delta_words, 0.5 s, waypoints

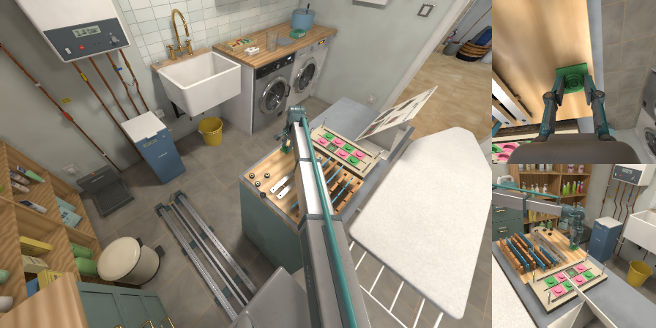R 232 741 701, 0 100 0, -55 0 84, 32. Base. Camera 1613, 0 79 62, 100 0 0

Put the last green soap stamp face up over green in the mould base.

R up 8 close 32 B500500500
